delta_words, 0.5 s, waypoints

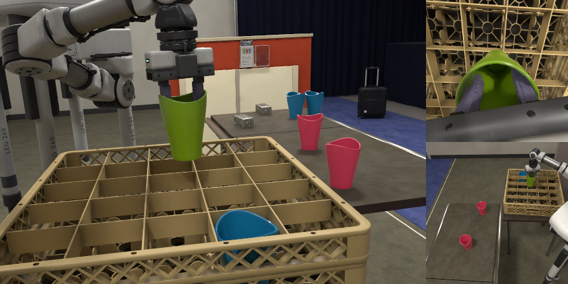R -58 140 691, 2 100 1, 91 -2 41, 45. Camera 1151, -1 26 97, 100 4 0

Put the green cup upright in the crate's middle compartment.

R left 24 down 10 near 34 tipaway 0 open 18
